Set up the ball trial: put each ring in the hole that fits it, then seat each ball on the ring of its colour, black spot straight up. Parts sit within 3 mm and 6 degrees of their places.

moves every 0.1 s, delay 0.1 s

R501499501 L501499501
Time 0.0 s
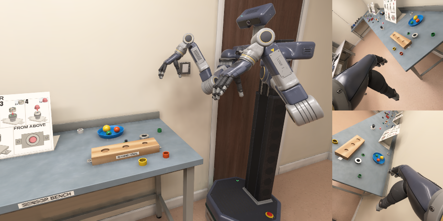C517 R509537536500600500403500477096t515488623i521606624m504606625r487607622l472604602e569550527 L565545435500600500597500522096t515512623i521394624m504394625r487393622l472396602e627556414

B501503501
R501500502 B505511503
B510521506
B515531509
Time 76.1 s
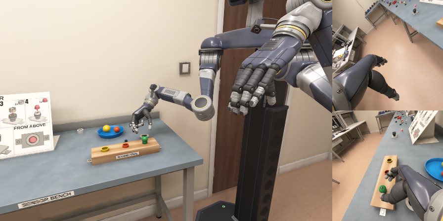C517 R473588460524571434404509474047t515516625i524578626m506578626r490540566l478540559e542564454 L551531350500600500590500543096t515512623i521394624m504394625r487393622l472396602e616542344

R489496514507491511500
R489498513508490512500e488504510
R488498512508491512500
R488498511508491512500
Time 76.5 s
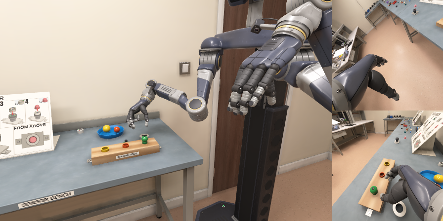C517 R468586466520582447408498462047t515516625i524578626m506578626r490540566l478540559e536566459 L551531350500600500590500543096t515512623i521394624m504394625r487393622l472396602e616542344

R489499512508491511500
R490499513508491511500
R490500513507490512500
R490500512508490512500
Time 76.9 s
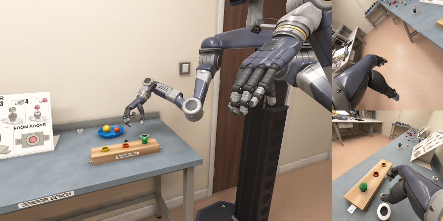C517 R463586471512591460416488448047t515516625i524578626m506578626r490540566l478540559e532569464 L551531350500600500590500543096t515512623i521394624m504394625r487393622l472396602e616542344

R490500512508491512500
R490499512508491512500
R489499513508491512500
R489499513508491512500
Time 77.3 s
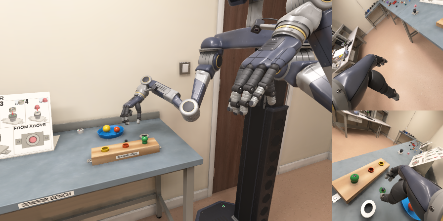C517 R457586477500597474427482434047t515516625i524578626m506578626r490540566l478540559e530571469 L551531350500600500590500543096t515512623i521394624m504394625r487393622l472396602e616542344

R489500512508490512500e493501507
R490500512508490512500
R490499513508491512500
R491499513508491511500
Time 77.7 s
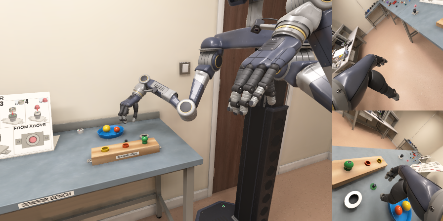C517 R452587483485598486442480421047t515516625i524578626m506578626r490540566l478540559e527572473 L551531350500600500590500543096t515512623i521394624m504394625r487393622l472396602e616542344

R491499513508491511500
R490500513508491512500
R490501513508490512500
R490501513508490512500
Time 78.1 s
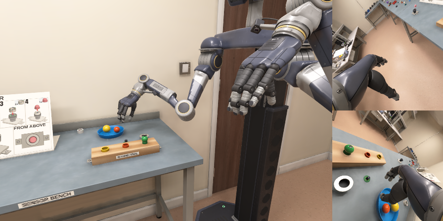C517 R447586488472596494455482413047t515516625i524578626m506578626r490540566l478540559e526573476 L551531350500600500590500543096t515512623i521394624m504394625r487393622l472396602e616542344

R490501513508491512500
R490500513508491512500
R490500513508490512500
R489501514508491512500
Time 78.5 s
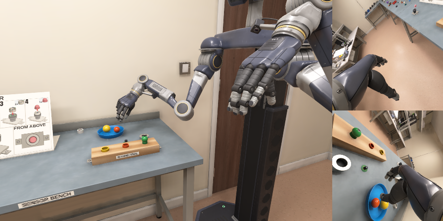C517 R442586494453588502474488404047t515516625i524578626m506578626r490540566l478540559e525575482 L551531350500600500590500543096t515512623i521394624m504394625r487393622l472396602e616542344

R489501514508491512500e495500506
R490500513508490511500
R490500513508491511500
R491504513507492511500
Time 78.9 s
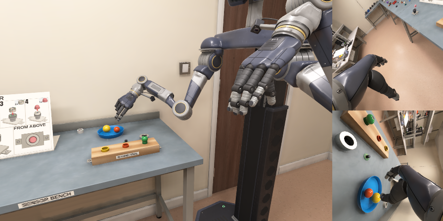C517 R436586500438579505490498401047t515516625i524578626m506578626r490540566l478540559e523575485 L551531350500600500590500543096t515512623i521394624m504394625r487393622l472396602e616542344

R493510511506493509500
R495514508504495506500
R497518506
R499518504
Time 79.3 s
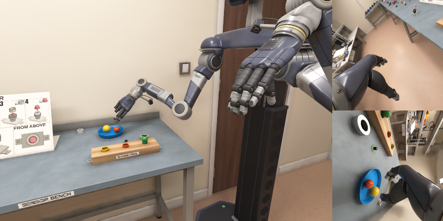C517 R433590504430571505498505400047t515516625i524578626m506578626r490540566l478540559e523576488 L551531350500600500590500543096t515512623i521394624m504394625r487393622l472396602e616542344

R500515503
R500510502
R501506501
R501502501
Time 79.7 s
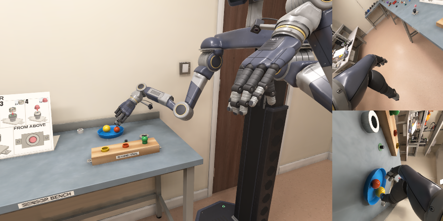C517 R432597505430571505498505400047t515516625i524578626m506578626r490540566l478540559e526578489 L551531350500600500590500543096t515512623i521394624m504394625r487393622l472396602e616542344

hold
hold
hold
R500501501
R500502500
